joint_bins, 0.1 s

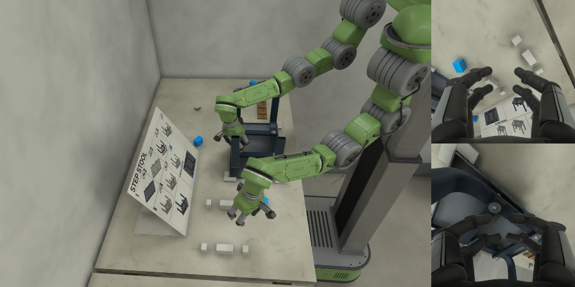R joints -28 20 46 19 135 122 -147, 507 17 927, -16 -16 -97, 69 -73 0, 25, tips 18 -25 131, 18 17 131, -18 12 130, -18 -11 130. L joints 33 -11 62 58 61 -136 -111, 468 404 1001, 13 -12 -98, 67 74 0, 37, tips 18 26 146, 18 -27 146, -18 -26 146, -18 27 146. Torso joints 837. Base. Camera 477 947 1874, 9 -70 -71, -99 -9 -4

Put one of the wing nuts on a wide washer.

137 126 127 134 132 123 135 71 128 129 127 128 128 127 128 128 128 128 128 128 128 128 128 128 128 128 128 75 128 128 128 128 128 128 128 128 128 128 128 128 128 128 128 128
